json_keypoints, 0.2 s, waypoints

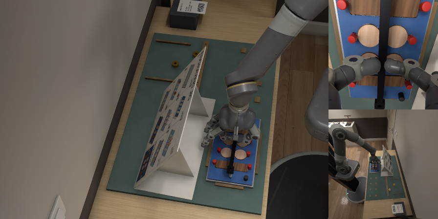R 345 269 71, 0 0 -100, 96 28 0, 4, tips 0 -16 158, 30 95 176, 0 12 161, -30 95 176. Base. Camera 36 1221 1487, 32 -53 -78, -88 -47 -4
{"arm": {"points": [344.9, 268.6, 191.0, 333.2, 265.6, 71.0, 356.4, 272.3, 71.0], "thumb": [0.0, -15.9, 158.3], "index": [30.3, 95.5, 175.7], "middle": [0.0, 11.6, 160.7], "ring": [-30.3, 95.2, 176.1]}, "base": [0.0, 0.0, 0.000]}

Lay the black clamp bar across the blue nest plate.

{"arm": {"points": [343.6, 272.9, 191.3, 334.8, 267.8, 71.3, 354.0, 273.4, 71.3], "thumb": [0.0, -8.0, 153.4], "index": [30.3, 95.1, 175.9], "middle": [0.0, -1.2, 153.1], "ring": [-30.3, 95.2, 175.8]}}
